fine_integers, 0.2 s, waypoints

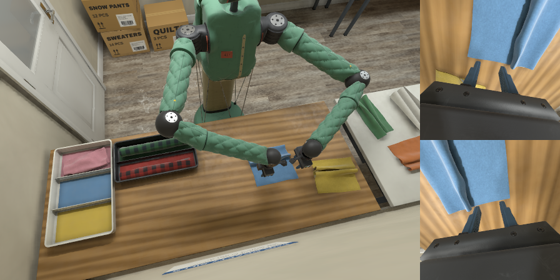R 786 27 100, 1 -1 -100, 100 1 1, 42. L 782 236 98, 0 0 -100, -100 -1 0, 42. Base. Camera 1083 -339 1272, -42 9 -90, 21 98 1
78631,2694,9973,22090,22203,-1,4188,78228,23647,9772,-22281,22087,-8,4172,0,0,0

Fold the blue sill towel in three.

75239,2635,8944,22090,22213,-31,4188,74911,23534,8821,-22297,22093,-11,4172,3,-1,-1
